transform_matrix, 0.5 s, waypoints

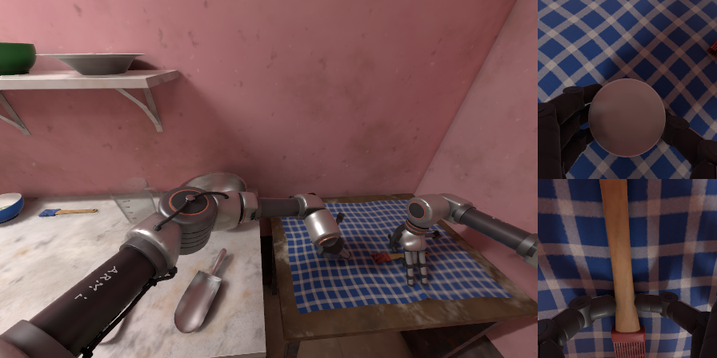R 519 -502 5, -2 0 -100, -100 0 2, 16, tips 0 -19 129, 23 94 136, 0 14 130, -23 94 136. L 556 -270 34, 34 -40 -85, -76 -65 0, 57, tips 0 37 145, 23 -32 146, 0 -38 146, -23 -32 146. Base. Head -5 34. Camera 138 -7 621, 83 -7 -55, -8 -100 0
right matrix: -0.003 -1.000 -0.017 0.519 -1.000 0.003 -0.002 -0.502 0.002 0.017 -1.000 0.005; gripper: 0.016; thumb: 0.000 -0.019 0.129; index: 0.023 0.094 0.136; middle: 0.000 0.014 0.130; ring: -0.023 0.094 0.136
left matrix: 0.548 -0.764 0.341 0.556 -0.648 -0.646 -0.404 -0.270 0.529 0.000 -0.849 0.034; gripper: 0.057; thumb: 0.000 0.037 0.145; index: 0.023 -0.032 0.146; middle: 0.000 -0.038 0.146; ring: -0.023 -0.032 0.146
base: 0.000 0.000 0.000
head: -0.080 0.585

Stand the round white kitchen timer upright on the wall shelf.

right matrix: 0.004 -1.000 0.002 0.519 -1.000 -0.004 -0.002 -0.502 0.002 -0.002 -1.000 0.030; gripper: 0.001; thumb: 0.000 -0.016 0.127; index: 0.023 0.088 0.140; middle: 0.000 0.008 0.127; ring: -0.023 0.081 0.144
left matrix: 0.548 -0.764 0.341 0.557 -0.648 -0.645 -0.405 -0.260 0.529 0.001 -0.849 0.104; gripper: 0.042; thumb: 0.000 0.024 0.142; index: 0.023 -0.025 0.145; middle: 0.000 -0.031 0.146; ring: -0.023 -0.024 0.145
